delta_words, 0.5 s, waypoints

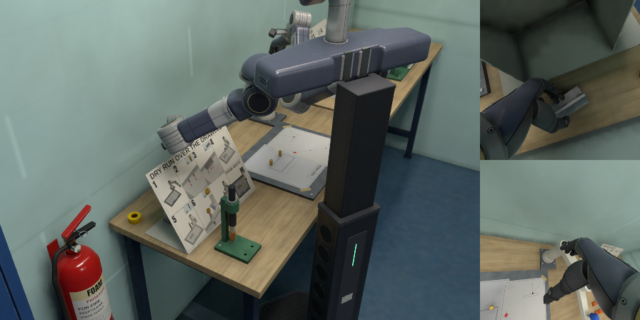R 153 793 1879, 0 100 0, -48 0 88, 96, tips 15 -12 123, 21 106 124, 4 106 125, -13 107 122, -28 104 102. L -260 1129 1528, -53 84 3, -78 -51 37, 36, tips 15 -21 124, 24 -72 125, 6 -71 125, -10 -40 66, -22 -39 59. Base. Camera 1161, 0 56 83, 100 0 0

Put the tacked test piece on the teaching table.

R right 0 tipaway 0 L right 0 close 19t500491500i500510500m500510501r500500500l500500500 B500500500
